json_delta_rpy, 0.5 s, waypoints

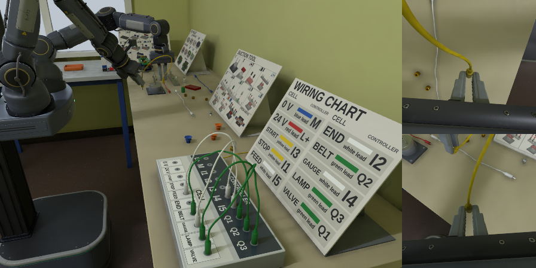R 470 -68 947, 50 40 -77, 62 -78 0, 11. L 586 64 926, 1 3 -100, -100 0 -1, 10. Base. Camera 398 -1304 1267, 24 87 -42, 96 -26 0

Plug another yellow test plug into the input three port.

{"right": {"position": {"x": 9.1, "y": 4.6, "z": 34.7}, "rotation": {"roll": -0.5, "pitch": -0.2, "yaw": -21.1}, "grip": 0.00}, "left": {"position": {"x": 11.4, "y": -107.5, "z": 45.4}, "rotation": {"roll": -33.9, "pitch": 0.1, "yaw": 1.0}, "grip": 0.00}, "base": {"forward": 0.0, "left": 0.1, "turn_left": 0.0}}
